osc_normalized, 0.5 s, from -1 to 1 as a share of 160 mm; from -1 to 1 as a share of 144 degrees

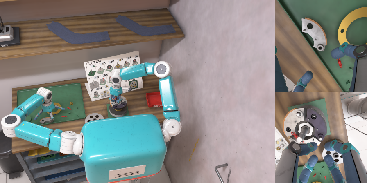R 399 -23 209, -1 1 -100, -52 85 1, 22, tips 0 -18 123, 18 0 123, 0 17 123, -18 0 123. L 430 408 79, 0 -1 -100, 96 30 -1, 48, tips 0 31 111, 96 0 108, 0 -30 111, -92 0 112. Base. Camera -672 176 1555, 63 -20 -75, -21 -97 9

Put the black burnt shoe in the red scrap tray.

[0.000, 0.000, 0.000, 0.000, 0.000, 0.000, 0.64, 0.000, 0.000, 0.000, 0.000, 0.000, 0.000, 0.000, 0.000, 0.000, 0.000, 0.000, 0.000, -0.011, 0.029, 0.003, 0.003, 0.001, 0.037, 0.24, 0.000, 0.000, 0.000, 0.000, 0.000, 0.000, 0.000, 0.000, 0.000, -0.004, 0.000, -0.003, 0.000, 0.000, 0.000]
